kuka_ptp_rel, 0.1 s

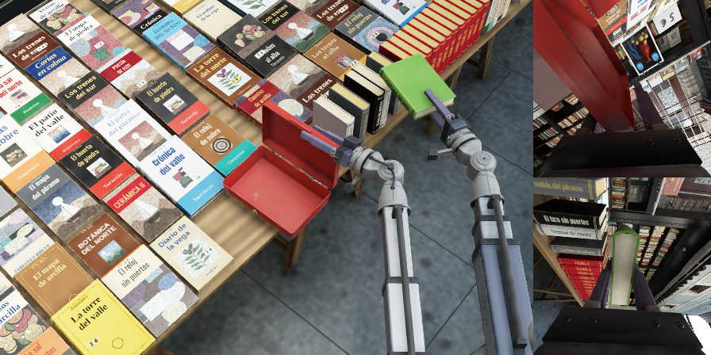R joints 50 44 36 90 -26 0, 574 -638 236, 91 -41 0, 0 -1 100, 31. L joints -50 150 165 -84 -53 58, 744 -371 217, 100 4 -8, 1 88 47, 45. Torso joints 468. Camera 69 518 1679, 38 -40 -83, -75 -66 -3

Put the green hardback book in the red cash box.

R: GRIP(0.0)
L: PTP_REL {A1 -0.07, A2 0.3, A3 0.3, A4 0.00, A5 -0.06, A6 0.01}
L: GRIP(47.6)
